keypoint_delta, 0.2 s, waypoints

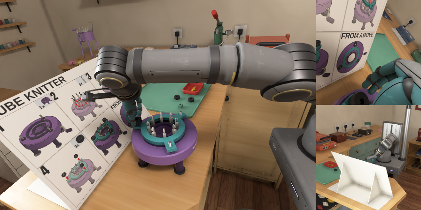R -99 292 427, 0 100 0, 8 0 100, 36, tips 13 15 105, 18 63 106, 4 63 105. Base. Camera 425, -6 52 85, 99 11 0

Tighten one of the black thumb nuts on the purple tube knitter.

R501499499521500508481499495t500500500i500500500m500500500 B500500500
